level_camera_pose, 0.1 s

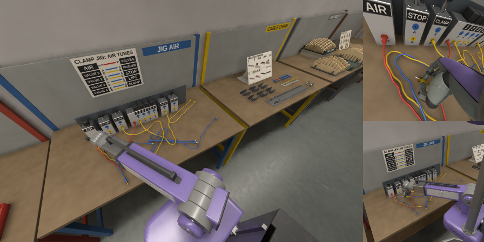R -469 770 462, -26 94 -21, 17 26 95, 0, tips 17 36 104, 19 58 104, 7 32 69, -8 29 64, -17 31 56. Base. Camera 838, 0 73 68, 100 0 0
R383693366474594479517526595000t500500500i500500500m500500500r500500500l500500500 B500500500

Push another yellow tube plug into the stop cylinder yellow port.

R382693368469594485541527587000t503516489i503485490m500500501r500500498l501500501
